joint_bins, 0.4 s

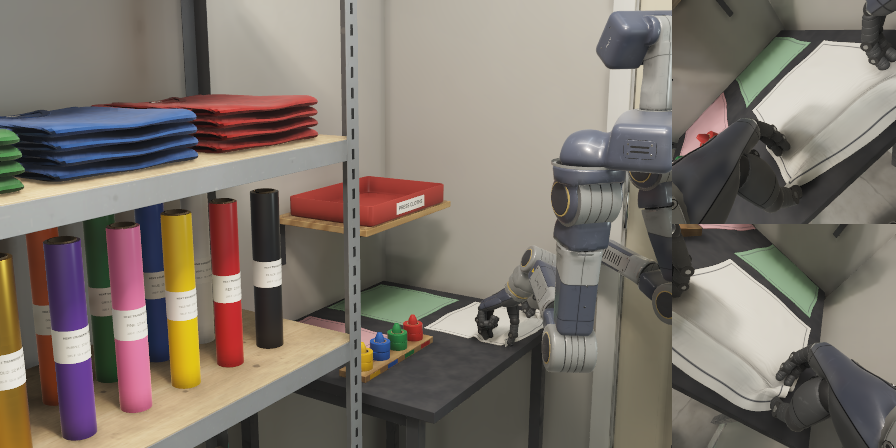R joints 27 -13 -1 114 16 -67 -28, 376 -282 775, 0 0 -100, 100 0 0, 23, tips 16 29 123, 23 68 125, 6 66 124, -9 40 59, -21 40 53. L joints -39 9 -16 95 -24 -76 45, 381 -71 776, 0 0 -100, -98 17 0, 49, tips 15 -15 125, 24 -79 126, 6 -79 126, -10 -40 66, -21 -39 60. Torso joints 574. Base. Camera -461 1659 1490, 59 -77 -22, -80 -61 -2

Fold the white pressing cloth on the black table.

128 128 128 128 128 128 128 0 130 152 119 127 116 124 127 116 124 128 129 128 128 128 128 128 128 128 128 128 128 128 94 128 122 128 128 135 128 128 136 127 128 128 128 128 128 128 128 128 128 128
